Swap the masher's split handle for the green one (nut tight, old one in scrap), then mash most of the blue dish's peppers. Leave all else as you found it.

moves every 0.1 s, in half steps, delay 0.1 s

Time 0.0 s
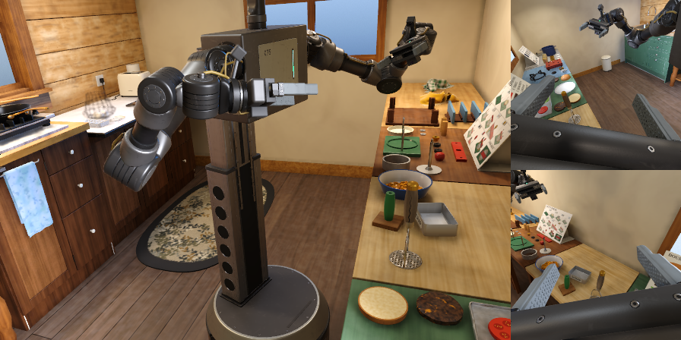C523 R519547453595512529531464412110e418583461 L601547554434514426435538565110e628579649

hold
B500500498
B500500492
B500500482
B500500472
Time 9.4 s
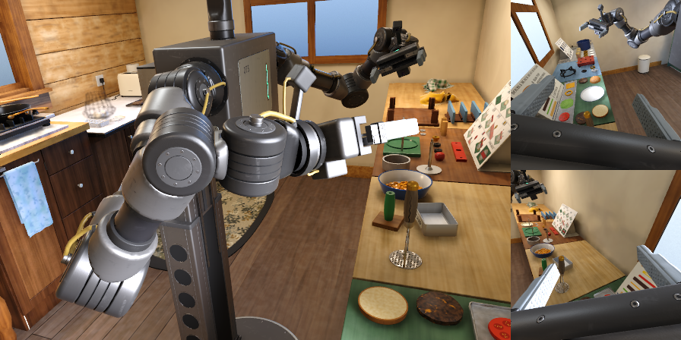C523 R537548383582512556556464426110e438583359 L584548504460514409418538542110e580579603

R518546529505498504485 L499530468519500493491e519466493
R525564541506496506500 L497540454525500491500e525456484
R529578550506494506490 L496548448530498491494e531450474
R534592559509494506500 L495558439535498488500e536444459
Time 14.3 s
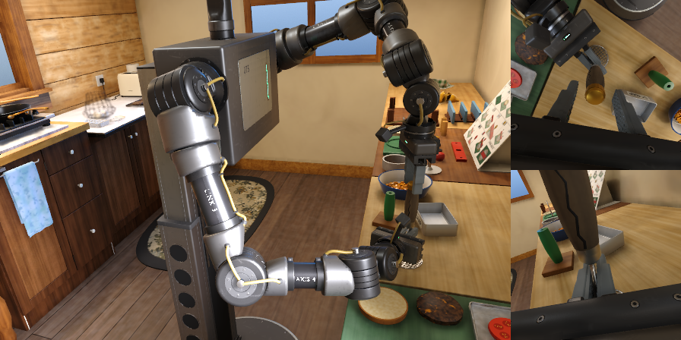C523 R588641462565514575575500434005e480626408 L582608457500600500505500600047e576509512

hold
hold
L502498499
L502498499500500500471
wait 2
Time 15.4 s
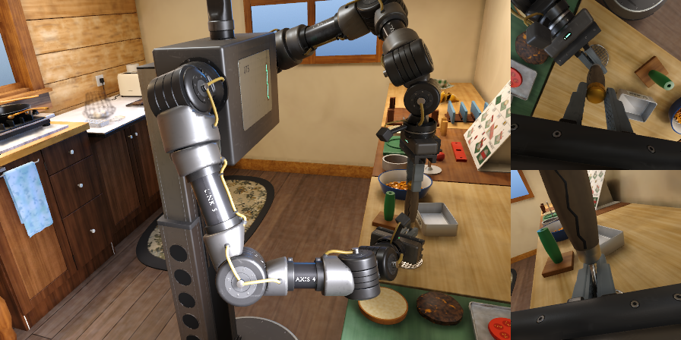C523 R588641462565514575575500434005e481626408 L583608456500600500505500600026e576509512

L500500500500402500500
L501500502500370500500
L501498502500364500500
L501500502500362500500
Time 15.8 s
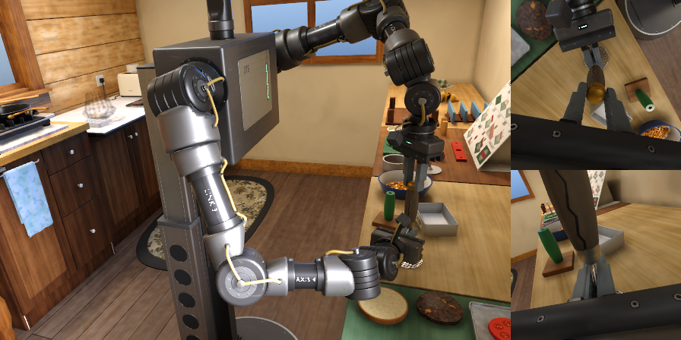C523 R588641462565514575576500435005e481626408 L583608456500600500455500589026e578513513

L500500500500364500500
L500500500500364500500e507514503
L500498500500362500500e502506499
L498498501500362500500e501498502
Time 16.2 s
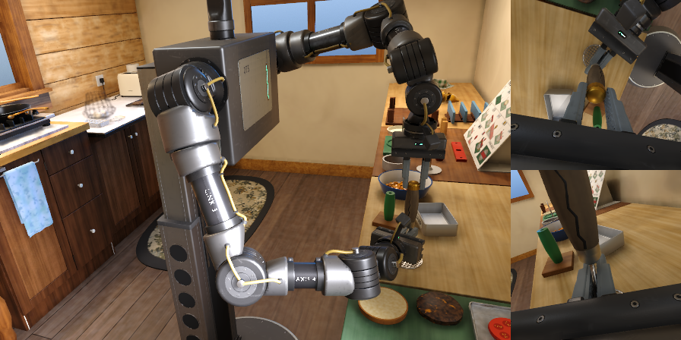C523 R588641462565514575575500434005e481626408 L583608456499600500400499509026e581518515

L498498501500364500500e500500500
L500498500500364500500e500500500
L500498500500364500500e499500498
L500498500500364500500e499498498
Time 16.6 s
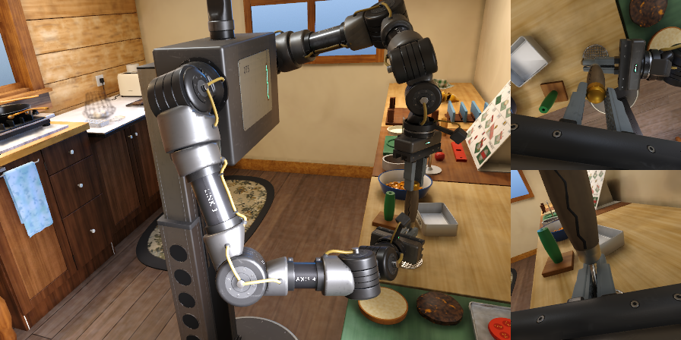C523 R588641462565514575575500434005e481626408 L583608456500600500431499428026e581519515

L500498500502364499500e498500497
L500498500502364499500e496494498
L500498500500362500500e499500498
L498498501500364500500e500498500
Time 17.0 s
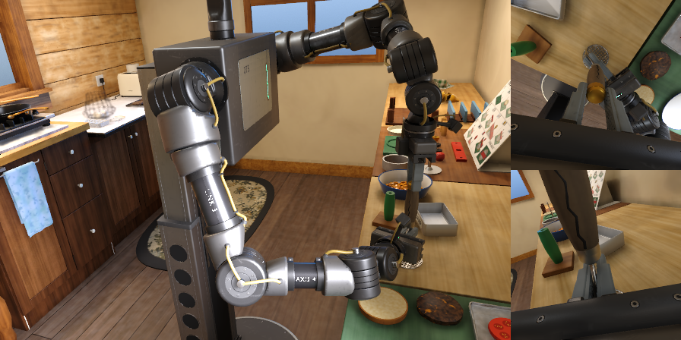C523 R588641462565514575575500434005e481626408 L583608456500600500503500400026e581519515

L498498501500362500500e499498498
L500498500500364500500e499500498
L500500500500362500500e499500498
L500498500500364500500e498498497
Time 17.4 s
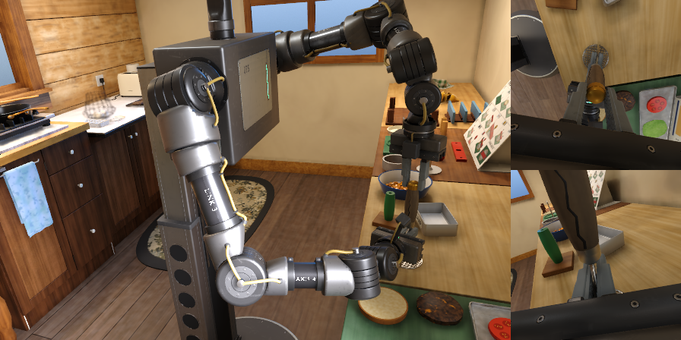C523 R588641462565514575575500434005e481626408 L583608456500600500586500449026e581519515

L500498500500362500500e500500500
L498498501500362500500e500500500
L498498501500380500514
L498498501500460500507e498494501
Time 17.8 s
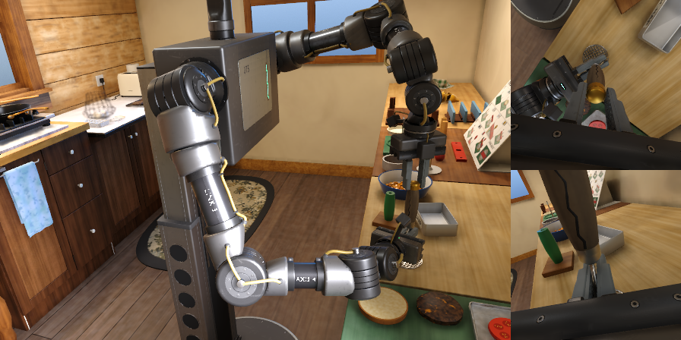C523 R588641462565514575575500434005e481626408 L583608456500600500597500525026e581519514

L500500500500552500500
L500500500500612500500
L500500500500628500500e486470492
L500500500500628500500
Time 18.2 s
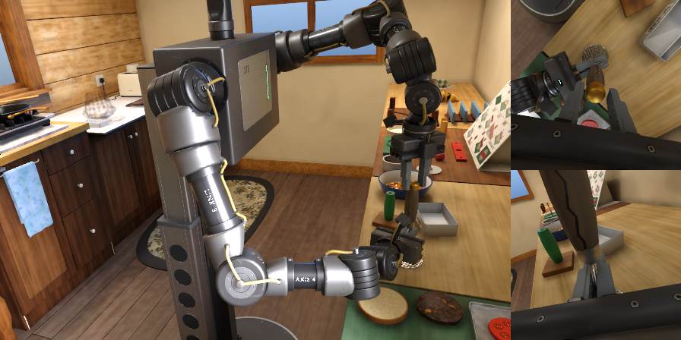C523 R588641462565514575575500434005e480626408 L583608456500600500599500515033e580516514

L499500503500630500500
L498500501500630500500e481466493
L500498500500630500500
L500498500500630500500e487480494
